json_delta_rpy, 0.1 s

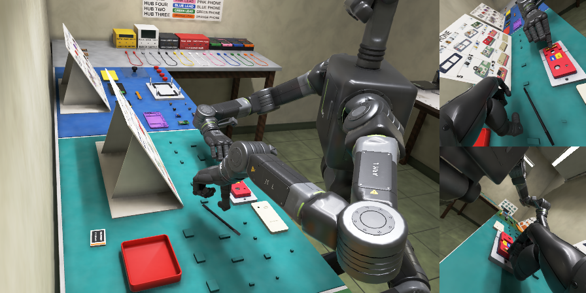R 334 6 32, -30 53 -79, -39 68 61, 0, tips 21 44 80, 17 49 125, 6 44 75, -10 40 66, -23 38 60. L 355 231 63, 0 -1 -100, -76 65 0, 25, tips 17 -19 107, 16 -74 107, 7 -43 74, -10 -40 66, -21 -39 59. Base. Camera 306 993 634, 6 -88 -47, -99 -13 12

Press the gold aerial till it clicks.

{"left": {"position": {"x": -0.3, "y": 0.1, "z": 0.1}}}
